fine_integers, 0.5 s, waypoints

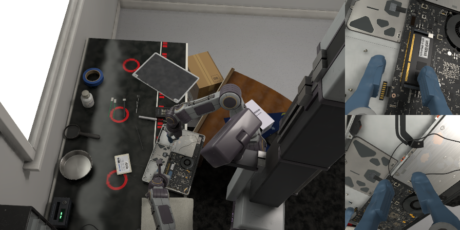R 387 -260 87, -5 9 -99, -70 -71 -2, 21. L 397 -99 39, -6 -71 -70, -100 9 0, 38. Base. Camera 301 486 1491, 7 -53 -85, -98 -20 4
38749,-26042,8679,-28482,11703,1291,2138,39683,-9908,3859,16612,-18147,7016,3849,0,0,0

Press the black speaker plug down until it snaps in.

37859,-24350,7527,-24413,14931,3604,0,39466,-9846,5691,16606,-18158,7027,7200,-1,-1,2
